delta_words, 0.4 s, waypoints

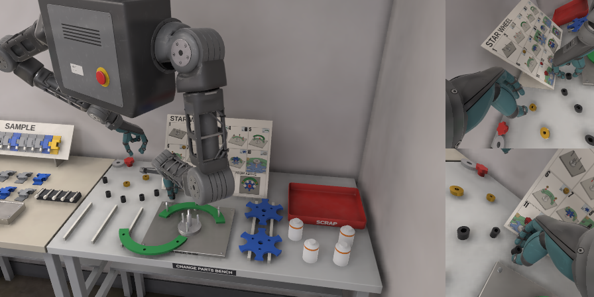R -195 847 1211, 0 100 0, 14 0 99, 24, tips 15 27 125, 23 65 126, 6 66 126, -10 40 66. L -342 719 1312, 1 100 0, -84 1 -55, 25, tips 15 -27 124, 24 -67 126, 7 -67 125, -10 -40 66. Base. Camera 860, 0 48 88, 100 0 0

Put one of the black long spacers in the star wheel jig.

R down 5 tipaway 0 close 24t500507500i500489500m500491500r500500500 L right 0 close 1t500500500i500500500m500499500r500500499 B500500500
